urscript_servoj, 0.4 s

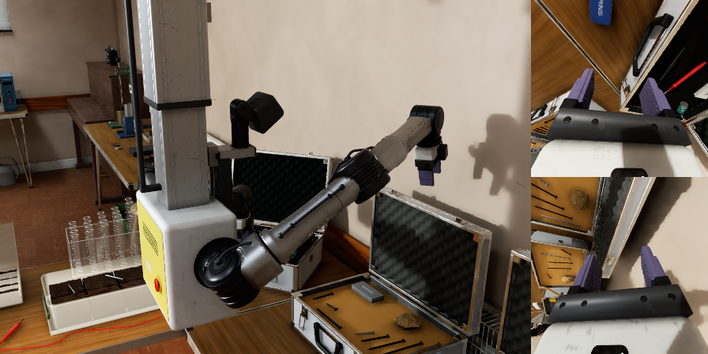R joints 125 8 -120 41 -52 87 -97, 687 -122 550, 24 8 -97, 79 56 25, 62. L joints 89 91 -100 135 82 -82 5, 315 405 203, 0 0 -100, 65 76 0, 72. Torso joints 271. Camera -357 -1268 1014, 40 87 -30, 91 -42 -1
servoj([2.1852, 0.1447, -2.1031, 0.7221, -0.9052, 1.5188, -1.6925]) # right
rq_move(87) # right
servoj([1.5498, 1.5878, -1.7370, 2.3596, 1.4389, -1.4392, 0.0786]) # left
rq_move(59) # left
set_torso([0.271])

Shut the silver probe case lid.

servoj([2.1395, 0.1040, -2.1524, 0.7386, -0.9396, 1.3752, -1.3651]) # right
